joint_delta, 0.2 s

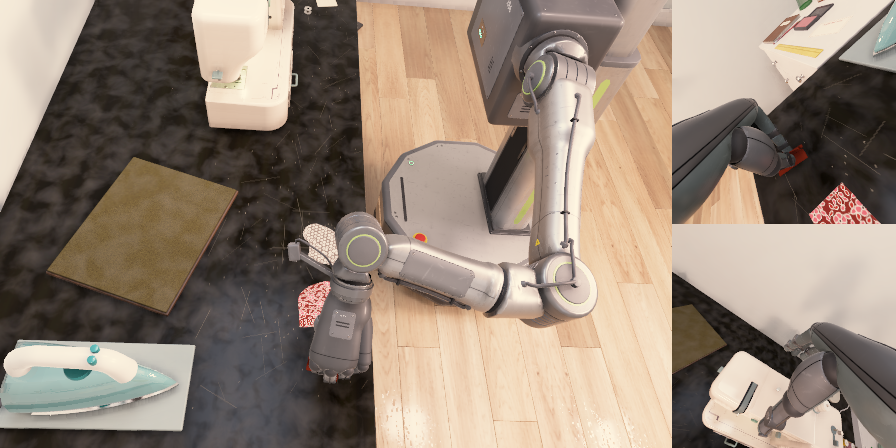R joints 118 -3 38 10 -113 35, 695 140 438, 0 0 -100, 100 0 0, 114, tips 18 -13 147, 25 124 148, 5 125 149, -15 125 145, -33 123 122. L joints 15 78 96 -138 102 -99, 517 765 19, 0 0 -100, -18 -98 0, 0, tips 18 -45 149, 21 -60 149, 8 -53 75, -11 -49 68, -26 -48 61. Torso joints 460. Camera 575 1075 874, -8 -57 -82, -100 0 9

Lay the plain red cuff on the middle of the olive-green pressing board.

R501500496500502500500 L502498500496504498500t501474490i503522490m500499499r500497499l500499499
